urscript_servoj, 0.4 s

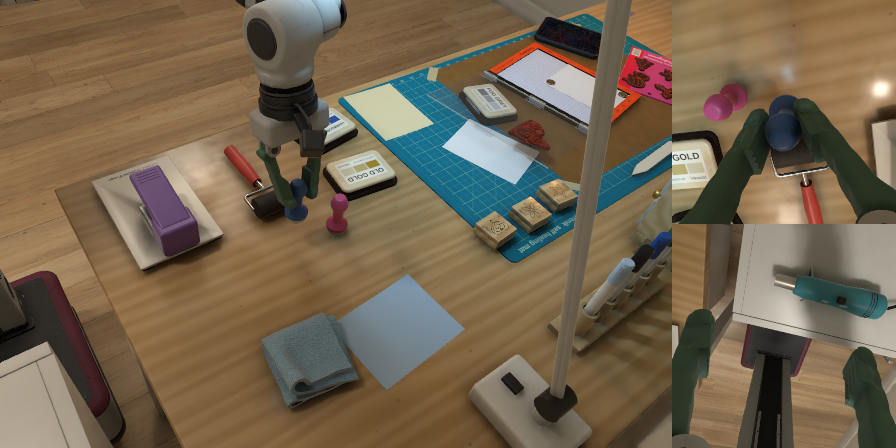R joints 89 -9 32 -164 113 -146, 509 89 1044, 0 0 -100, 0 -100 0, 100. L joints 2 68 74 -109 74 -14, 383 508 851, 21 0 -98, 2 -100 0, 17. Torso joints 747. Camera 800 223 1357, -51 43 -75, 57 82 9
servoj([1.5539, -0.1584, 0.5592, -2.8593, 1.9647, -2.5544]) # right
rq_move(0) # right
servoj([0.0365, 1.1918, 1.2916, -1.8945, 1.2952, -0.2406]) # left
rq_move(212) # left
set_torso([0.747])

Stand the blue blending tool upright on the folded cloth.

servoj([1.5477, -0.1586, 0.5737, -2.8610, 1.9729, -2.5526]) # right
servoj([0.4004, 1.0026, 1.1392, -2.1835, 1.5025, -0.1638]) # left
rq_move(251) # left
